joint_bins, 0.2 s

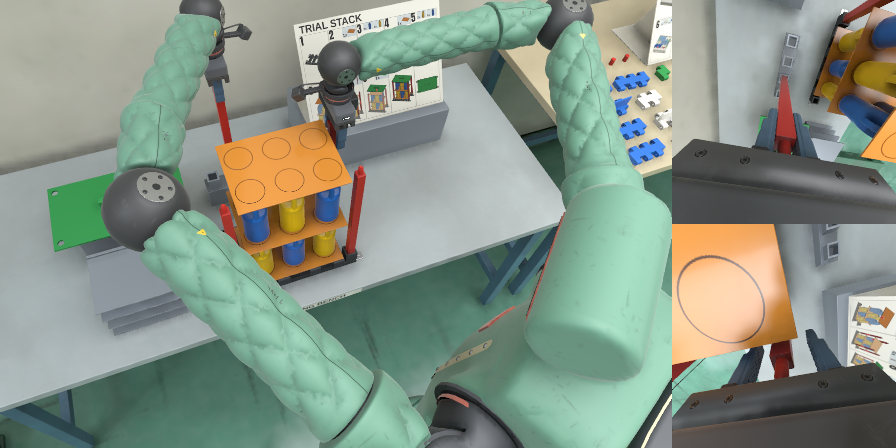R joints 103 50 -99 115 -82 87 -1, 704 -205 1069, 0 0 -100, 91 -42 0, 60. L joints 109 9 -112 64 -65 82 115, 947 -62 1120, 0 0 -100, -91 42 0, 20. Torso joints 670. Base. Camera 149 414 1997, 34 -40 -85, -71 -70 4

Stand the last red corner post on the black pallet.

132 128 132 127 133 133 128 138 128 128 128 129 128 128 128 0 128 128 128 128
